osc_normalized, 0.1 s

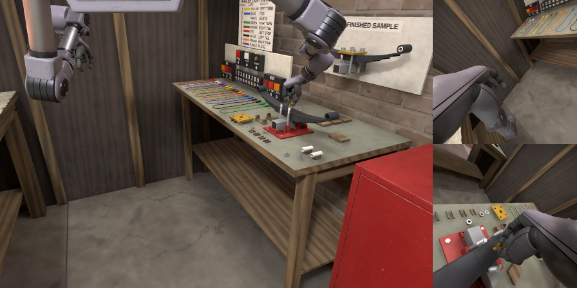R 398 -558 991, 14 -7 -99, 65 76 4, 1, tips 15 35 124, 21 57 125, 5 45 63, -12 42 56, -28 39 51. L 441 300 1143, 0 0 -100, -100 1 0, 38, tips 15 -10 115, 24 -82 117, 5 -43 74, -11 -40 66, -27 -38 59. Base. Camera -801 -149 1353, 91 -6 -41, -7 -100 -1

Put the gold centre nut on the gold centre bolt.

[0.000, 0.001, -0.013, 0.009, -0.008, 0.000, 1.00, 0.000, 0.000, 0.000, 0.000, 0.000, 0.000, 0.000, 0.000, 0.000, 0.000, 0.000, 0.000, 0.000, 0.000, 0.000, 0.000, 0.000, 0.000, 0.000, 0.000, 0.000, 0.22, 0.000, 0.000, 0.000, 0.000, 0.000, 0.000, 0.000, 0.000, 0.000, 0.000, 0.000, 0.000, 0.000, 0.000, 0.000, 0.000, 0.000, 0.000]
